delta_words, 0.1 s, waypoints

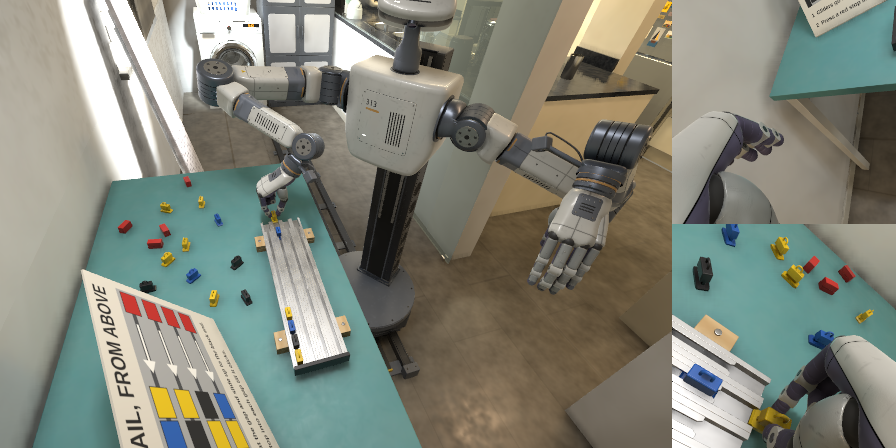R -139 618 742, 0 100 0, -96 0 -28, 1, tips 15 34 124, 16 56 126, 7 45 63, -10 43 56, -22 42 51. L 404 422 413, 0 100 0, 54 0 84, 96, tips 15 12 123, 21 -106 124, 4 -106 125, -13 -107 122, -28 -104 102. Base. Camera 663, 4 66 75, 100 -7 0

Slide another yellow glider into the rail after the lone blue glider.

R right 11 down 9 near 33 close 1t501512496i502488496m500500500r500500500l500500500 L near 1 B500500500
